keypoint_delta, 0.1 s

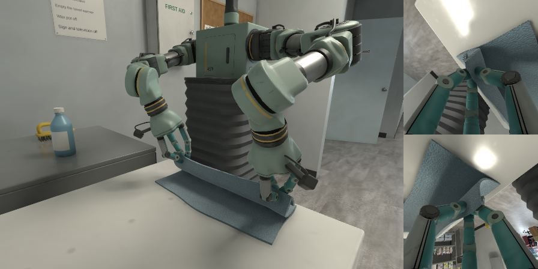R -52 231 612, 43 90 10, 53 -34 77, 1, tips 0 -15 145, 2 1 147, -7 0 149. L 166 235 420, 31 89 34, -60 46 -65, 0, tips 0 15 146, 3 -2 148, -6 0 148. Camera 302, 0 26 97, 100 -1 0

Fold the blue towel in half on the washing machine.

R490520487465517458511494531t500527483i463479461m542480458 L479526478487516483538464539t500472481i462521461m540520460
